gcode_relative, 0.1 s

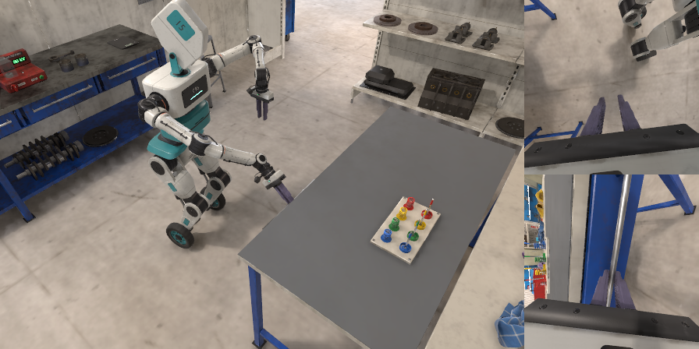R 753 -141 760, 77 -15 -63, -61 12 -78, 14. L 381 259 911, 0 0 -100, -98 20 0, 30. Base. Camera 1224 -1258 2052, -36 64 -67, 88 47 -2

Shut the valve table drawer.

T1 G91 G1 X3.4 Y-0.3 Z-1.0 A0.0 B0.0 C0.0 S0.0
